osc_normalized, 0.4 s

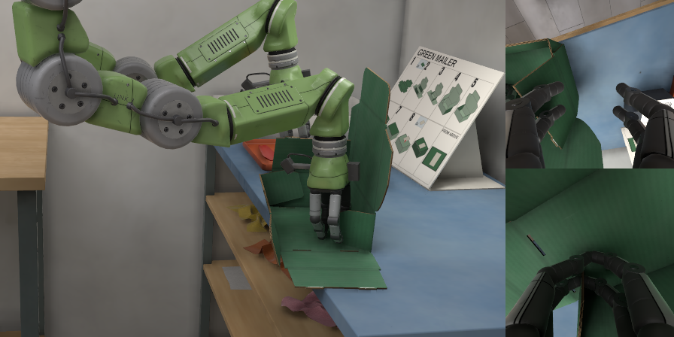R 570 -57 18, 10 -2 -100, 55 83 4, 0, tips 18 -2 145, 18 7 145, -18 -5 141, -18 -18 143. L 565 185 134, 23 -4 -97, 31 95 3, 70, tips 19 43 147, 18 -43 146, -18 -43 146, -18 43 146. Base. Camera 94 -1412 531, 22 94 -27, 97 -22 5

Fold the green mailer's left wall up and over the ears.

[0.000, 0.000, 0.000, 0.000, 0.000, 0.000, 1.00, 0.000, 0.000, 0.000, 0.000, 0.000, 0.000, 0.000, 0.000, 0.000, 0.000, 0.000, 0.000, 0.064, -0.223, -0.073, -0.032, 0.066, 0.204, -0.11, 0.000, 0.000, 0.000, 0.000, 0.000, 0.000, 0.000, 0.000, 0.000, 0.000, 0.000, 0.000, 0.000, 0.000, 0.000]
